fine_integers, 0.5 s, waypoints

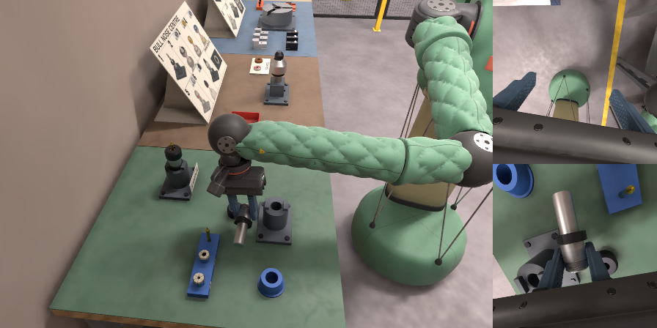R 797 -595 58, 14 20 -97, 13 -97 -18, 32. L 636 76 278, 0 0 -100, 0 -100 0, 110. Camera 1250 -420 677, -68 -26 -69, -35 94 -1
79707,-59519,5821,-29331,-1709,-2219,3177,63625,7629,27842,-31400,0,30,11000

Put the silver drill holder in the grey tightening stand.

79220,-58775,13414,-30661,-3975,2685,135,63613,7671,27824,-31403,1,14,11000
